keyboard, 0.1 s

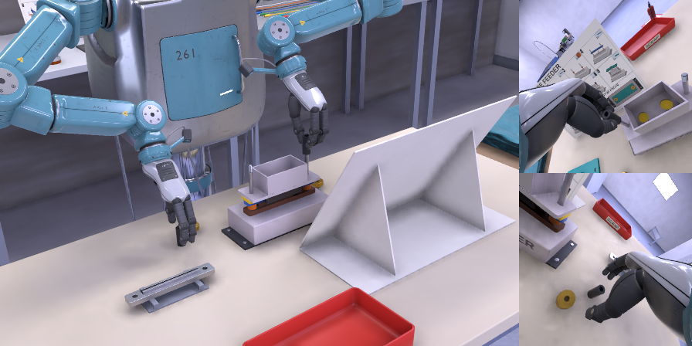R -182 671 1128, 0 100 0, 44 0 -90, 72, tips 15 3 124, 24 90 125, 7 90 125. L 82 541 1244, 1 100 0, -67 0 74, 10, tips 15 -31 124, 24 -58 125, 6 -54 125. Base. Camera 713, -1 44 90, 100 3 0

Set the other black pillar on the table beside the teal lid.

R> d6 r19 w1 L> r7 x10
